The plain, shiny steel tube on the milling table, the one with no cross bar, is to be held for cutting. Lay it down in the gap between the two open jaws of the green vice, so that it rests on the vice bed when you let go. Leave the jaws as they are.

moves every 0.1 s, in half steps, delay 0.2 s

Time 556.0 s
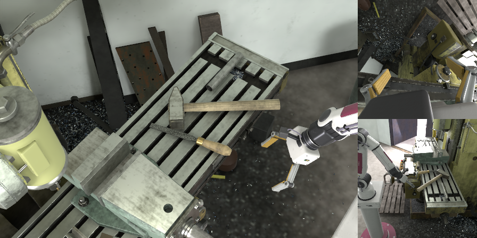C555 R557804412444583498511504401144

hold
R500488500503500503500
R503468500507498507495
R503438503515496511500
R503414508521494516489
R501396523525492517500
R499388537531490517485
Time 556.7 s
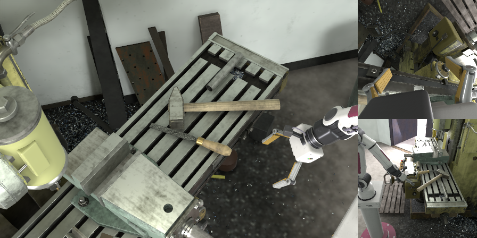C555 R557797412440580502512511401135

R496390555532490512500
R494396570532490510481
R491408586530490505500
R486420597530490500482
R483432606527490494500
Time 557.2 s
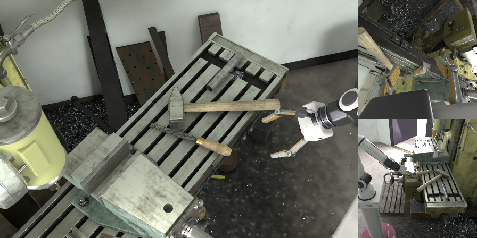C555 R556770426431571516518538409096

R481444612525490490490
R481456617525490487500
R478466620525488484497
R477476622523488483500
R476484623522488482500
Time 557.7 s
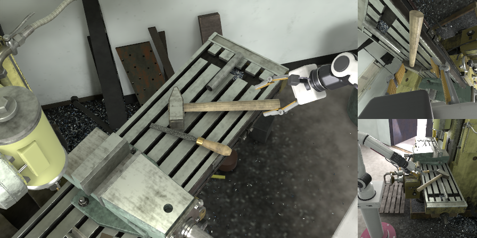C555 R552758449434572523528552419070

R474494625523488480500
R474500625521486479500
R473510623523486477500
R474520622521486476500
R472530609520488475500
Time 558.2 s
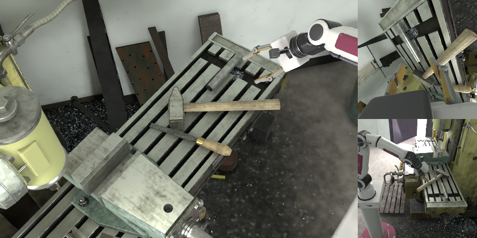C555 R547755477443577528546558433070

R475538593517488475500
R478538566513490479500
R485534540508492485500
R490522518505496491500
R495512506
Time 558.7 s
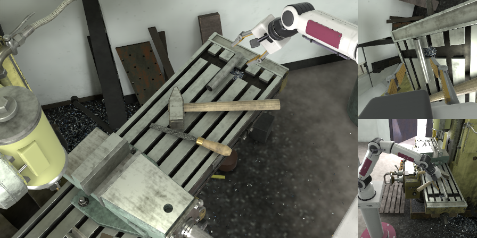C555 R541763500456584533564555446070

hold
R500502500
hold
R500500500500500500496
R500506506499500499500
R502518515495500493473
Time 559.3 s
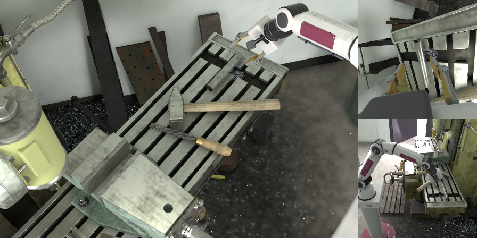C555 R540765501457584534565555447070

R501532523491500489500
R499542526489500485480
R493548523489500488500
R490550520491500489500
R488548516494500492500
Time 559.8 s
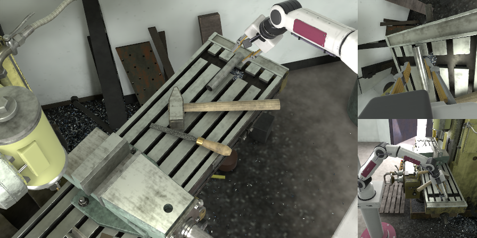C555 R540772505464589528569546444041

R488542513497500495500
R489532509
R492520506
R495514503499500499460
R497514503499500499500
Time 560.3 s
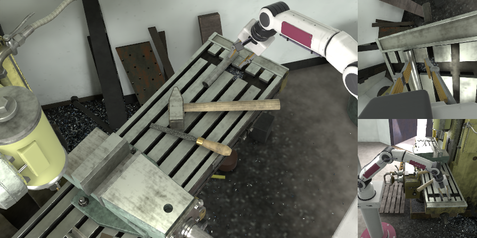C555 R538780508468591526571541443039

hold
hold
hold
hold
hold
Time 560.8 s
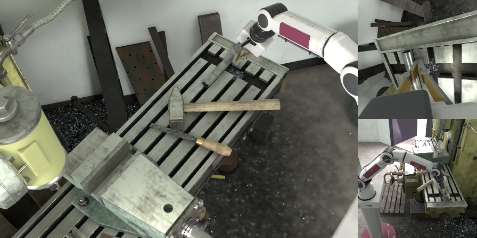C555 R537782509468591525571541443000

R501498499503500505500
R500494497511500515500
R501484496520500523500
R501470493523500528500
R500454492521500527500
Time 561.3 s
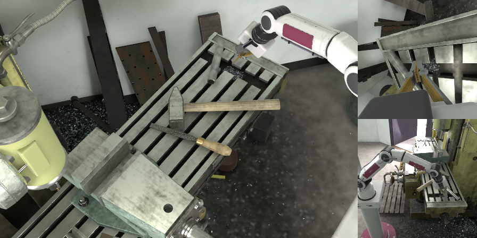C555 R537781508461587531568549446000

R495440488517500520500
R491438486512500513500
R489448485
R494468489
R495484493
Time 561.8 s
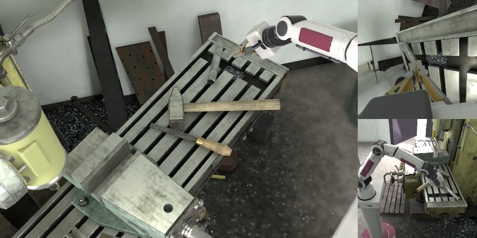C555 R536769506449576541559565453000

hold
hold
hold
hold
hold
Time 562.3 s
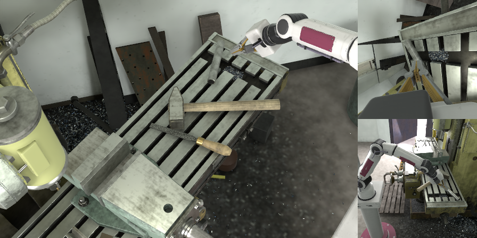C555 R535767505449576541559565453000

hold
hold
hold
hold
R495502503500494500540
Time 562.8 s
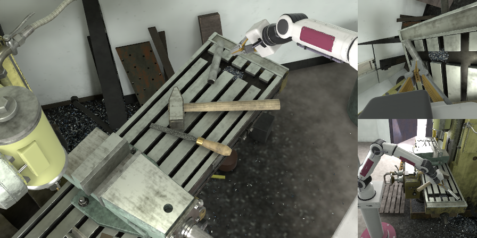C555 R535767505449576541559565453000

R488504508500486500540
R482508511500476500540
R480508514500470500540
R480514514500466500540
R480516514500466500500
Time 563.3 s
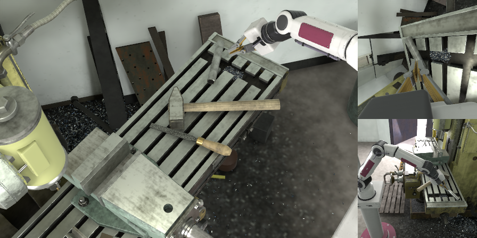C555 R533768506444576534565565461024

R481520512499468501500
R482520511499470501500
R485520508500474500500
R489516506500480500500
R495510503500488500500
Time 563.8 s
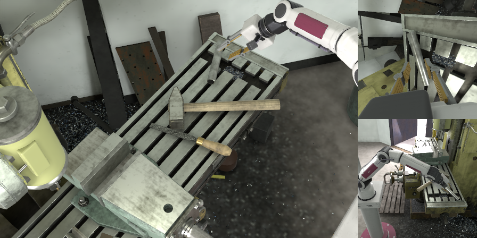C555 R529772509438576520572565476042

hold
hold
hold
hold
hold
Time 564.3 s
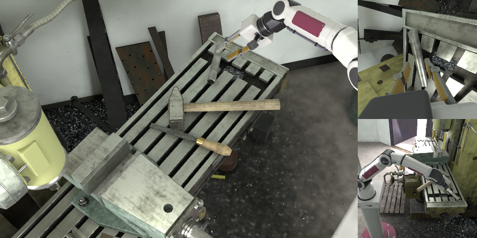C555 R528773509437576516574565482042

R495510503
R488520505500500497500
R479532505498500496500
R476534506498500493500
R478534507498498493500
R479528505498498493500
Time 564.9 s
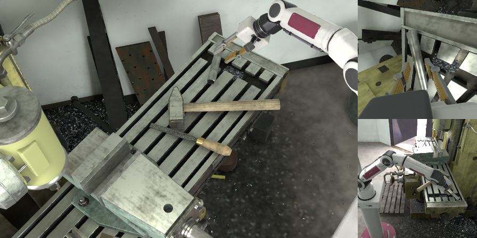C555 R525777510438577515575563481042

R486520504
R490512502
R496506502
hold
hold
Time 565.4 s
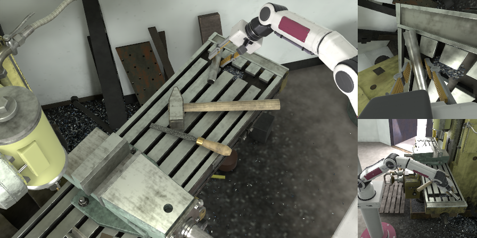C555 R521783511441580514578560481042

R500500500500500500460
R500500500500500500460
R500500500500500500460
R500500500500500500462
hold
hold
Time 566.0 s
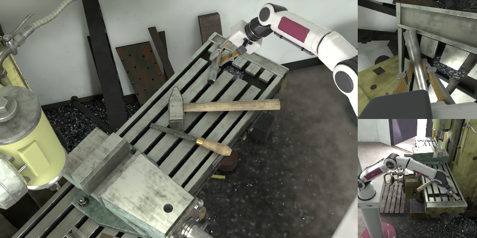C555 R521783511441580514577561482028

R505496497
R511488491501502499500
R523480483498508496500
R532474473498518493500
R542476468497526489500
R546480461495530485500
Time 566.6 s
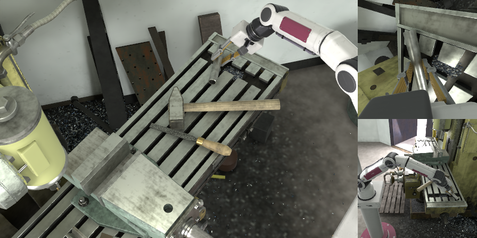C555 R523781510442580515578560480028

R547488462492532482500
R547492462490534481500
R549498460489532479500
R551504457486532480500
R550510459486526482500
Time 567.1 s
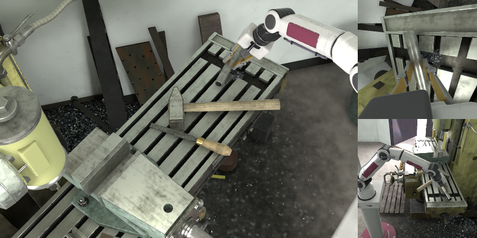C555 R533778502456587523577549459028

R545516465489518485500
R534518474492508491500
R522516485
R509512492497500497515
R503506497499500499513
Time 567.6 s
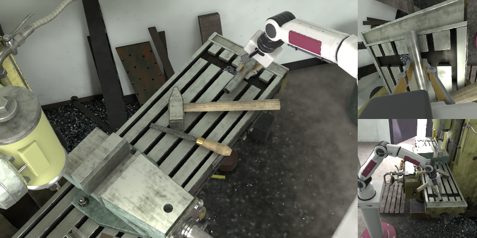C555 R544781493473594522573535442028

hold
hold
hold
hold
R504498501
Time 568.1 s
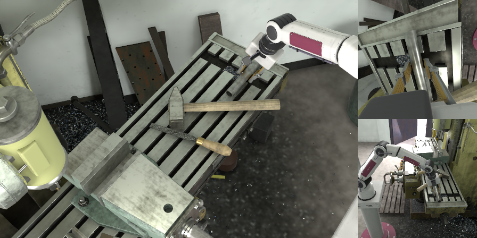C555 R545782492473594521574534442041

R509490505501500501500
R518484513
R525484523
R531488531501500501500
R533492538
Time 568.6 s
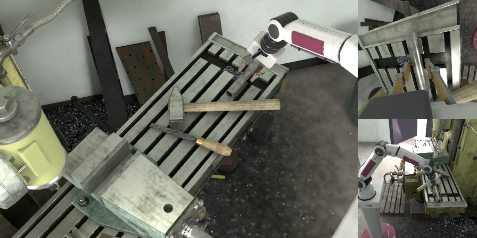C555 R547781493473594522573535442041

R530494535501500501500
R524496530501500501500
R517498517
hold
hold
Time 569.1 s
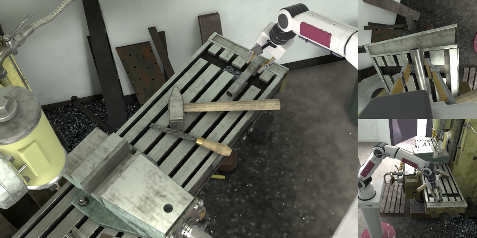C555 R553779501472593522573536442041

hold
R497508503499500499500
R496518504498502496500
R496520504
R497514503
